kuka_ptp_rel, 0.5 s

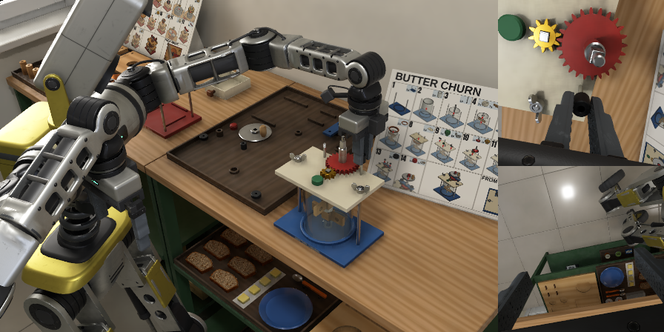R joints 117 57 -70 130 -49 110 -162, 249 -198 332, 0 0 -100, -91 41 0, 110. L joints 102 36 -96 64 98 -96 2, 559 266 216, 0 0 -100, 44 90 0, 17. Torso joints 437. Base. Camera 756 -806 970, -33 75 -58, 93 35 -7

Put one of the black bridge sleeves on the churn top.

R: PTP_REL {A1 -0.14, A2 0.03, A3 -0.08, A4 0.13, A5 -0.16, A6 -0.12, A7 -0.01}
L: PTP_REL {A1 -0.31, A2 0.40, A3 -1.81, A4 0.84, A5 0.62, A6 1.97, A7 0.19}
L: GRIP(11.0)
SET_torso({t1 1.1})
